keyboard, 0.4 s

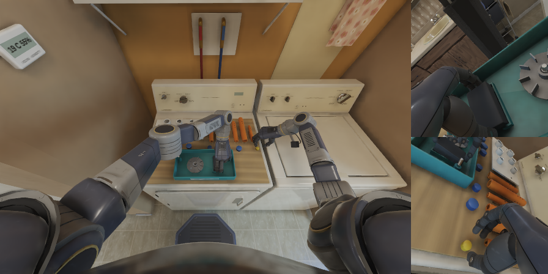R 305 649 400, -1 100 -1, -96 -1 27, 30, tips 15 24 124, 24 70 126, 6 70 125, -10 40 66, -21 39 60. L 64 660 302, 0 100 -8, 0 8 100, 74, tips 15 -3 125, 24 -92 126, 6 -92 125, -10 -43 56, -22 -42 51. Base. Head 0 55. Camera 1627, 0 82 57, 100 0 0

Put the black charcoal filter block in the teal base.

R> x1 L> f7 s3 i4 x15
